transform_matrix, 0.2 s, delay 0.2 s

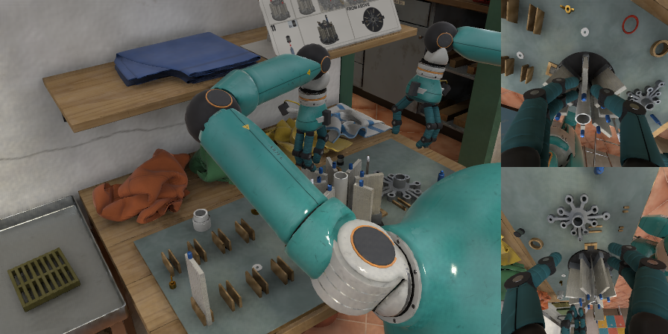R 428 -251 188, 0 26 -97, -100 0 0, 69, tips 0 -44 146, 12 42 147, -12 43 146. L 475 11 187, -2 1 -100, 37 -93 -2, 17, tips 0 18 145, 12 -16 146, -12 -17 146. Base. Camera -257 574 753, 74 -41 -53, -51 -86 -6
right matrix: -0.002 -1.000 -0.001 0.428 -0.966 0.002 0.258 -0.251 -0.258 0.002 -0.966 0.188; gripper: 0.069; thumb: 0.000 -0.044 0.146; index: 0.012 0.042 0.147; middle: -0.012 0.043 0.146
left matrix: 0.929 0.370 -0.025 0.475 0.371 -0.929 0.013 0.011 -0.018 -0.021 -1.000 0.187; gripper: 0.017; thumb: 0.000 0.018 0.145; index: 0.012 -0.016 0.146; middle: -0.012 -0.017 0.146
base: 0.000 0.000 0.000

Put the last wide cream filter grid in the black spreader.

right matrix: -0.005 -1.000 0.000 0.428 -0.966 0.004 0.257 -0.251 -0.257 0.001 -0.966 0.188; gripper: 0.070; index: 0.012 0.043 0.147
left matrix: 0.943 0.332 -0.023 0.461 0.333 -0.943 0.013 0.051 -0.017 -0.020 -1.000 0.235; thumb: 0.000 0.017 0.145; middle: -0.012 -0.016 0.147
